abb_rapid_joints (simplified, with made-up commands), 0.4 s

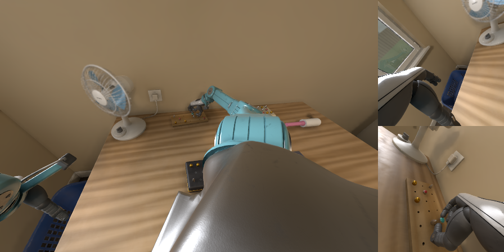R joints -5 62 31 51 90 -52 -47, 354 -747 37, 6 -1 -100, 97 -22 6, 9, tips 18 29 106, 17 65 108, 6 43 74. L joints 79 2 -66 107 33 -115 78, 471 -43 225, 0 0 -100, -100 0 0, 96, tips 15 12 123, 21 -106 124, 4 -106 125. Torso joints 251. Base. Head -68 42. Camera 123 -78 563, 28 -69 -67, -93 -38 0
T_ROB_R: MoveAbsJ [-5.3,62.4,31.1,51.2,89.6,-52.5,-46.9], v10, fine, tool0;
T_ROB_R: g_MoveTo 9.3;
T_ROB_R: Set_thumb [18.0,29.5,106.2];
T_ROB_R: Set_index [17.5,64.6,107.9];
T_ROB_R: Set_middle [6.1,42.9,74.0];
T_ROB_L: MoveAbsJ [79.0,2.1,-66.3,107.1,33.5,-115.2,78.1], v10, fine, tool0;
T_ROB_L: g_MoveTo 96.0;
T_ROB_L: Set_thumb [15.2,12.0,123.1];
T_ROB_L: Set_index [21.2,-105.6,124.2];
T_ROB_L: Set_middle [4.1,-106.2,125.3];
Set_torso [251.2];
Set_base [0.0,0.0,0.0];
Set_head [-67.8,41.8];

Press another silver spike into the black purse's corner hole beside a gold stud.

T_ROB_R: MoveAbsJ [-1.1,61.0,27.5,48.6,89.0,-51.0,-49.0], v50, fine, tool0;
T_ROB_R: Set_thumb [18.0,29.2,106.8];
T_ROB_R: Set_index [17.2,64.4,107.8];
T_ROB_R: Set_middle [6.0,43.1,74.3];
T_ROB_L: MoveAbsJ [79.0,2.1,-66.3,107.1,33.5,-115.3,78.1], v10, fine, tool0;
Set_base [0.0,0.3,0.0];
Set_head [-67.6,41.9];
